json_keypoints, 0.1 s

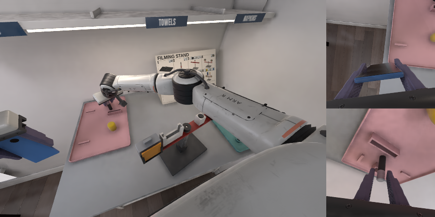R 720 59 928, 59 24 -77, -38 92 0, 30. L 468 285 1012, 24 3 -97, 13 -99 0, 71. Base. Head -25 45. Camera 144 -34 1359, 64 -30 -71, -42 -91 0
{"right": {"points": [649.4, 29.9, 1020.3, 730.0, 35.9, 928.1, 710.7, 82.4, 928.1]}, "left": {"points": [439.6, 281.6, 1128.1, 474.2, 240.2, 1011.6, 462.3, 330.7, 1011.7]}, "base": [0.0, 0.0, 0.000], "head": [-0.435, 0.786]}

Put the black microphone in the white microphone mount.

{"right": {"points": [652.0, 30.7, 1016.2, 732.6, 36.8, 924.1, 713.4, 83.4, 924.1]}, "left": {"points": [439.5, 281.5, 1128.7, 473.4, 245.1, 1012.2, 462.8, 325.5, 1012.3]}}
